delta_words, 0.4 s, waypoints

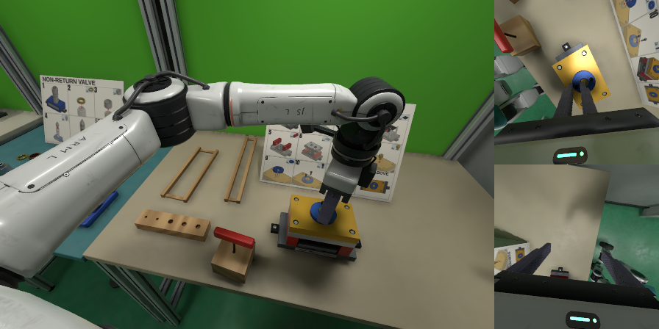R 470 279 168, 0 100 0, -22 0 -98, 128. L 176 376 274, 0 100 0, 54 0 84, 18. Base. Camera 503, 0 64 77, 100 0 0

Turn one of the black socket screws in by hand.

R left 1 near 1 L near 1 cw 10 close 18 B501500500
